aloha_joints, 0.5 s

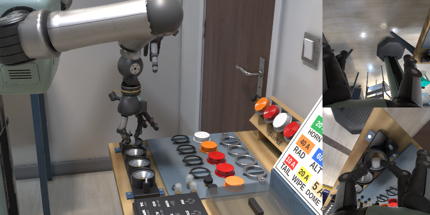R joints 103 14 -113 127 -67 -2 154, 348 -41 55, 0 0 -100, 69 72 0, 17, tips 0 -19 144, 23 91 138, 0 16 146, -23 95 136. L joints 137 55 -133 121 -76 20 -121, 447 319 194, 0 0 -100, 0 -100 0, 126, tips 0 76 145, 23 -100 131, 0 -74 147, -23 -100 131. Torso joints 755. Base. Camera 305 -1280 646, 10 92 -37, 99 -11 1
[2.386, 0.965, -2.315, 2.115, -1.318, 0.348, -2.114, 1.00, 0.000, 0.076, 0.145, 0.023, -0.100, 0.131, 0.000, -0.074, 0.147, -0.023, -0.100, 0.131, 1.797, 0.247, -1.974, 2.222, -1.166, -0.033, 2.688, 0.14, 0.000, -0.019, 0.144, 0.023, 0.091, 0.138, 0.000, 0.016, 0.146, -0.023, 0.095, 0.136, 0.755, 0.000, 0.000, 0.000]

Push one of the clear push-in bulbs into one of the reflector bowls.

[2.386, 0.965, -2.315, 2.115, -1.318, 0.349, -2.115, 1.00, 0.000, 0.076, 0.145, 0.023, -0.103, 0.128, 0.000, -0.074, 0.147, -0.023, -0.103, 0.128, 1.783, 0.244, -1.983, 2.215, -1.162, -0.049, 2.682, 0.02, 0.000, -0.017, 0.144, 0.023, 0.091, 0.138, 0.000, 0.013, 0.145, -0.023, 0.095, 0.136, 0.755, 0.000, 0.000, 0.000]
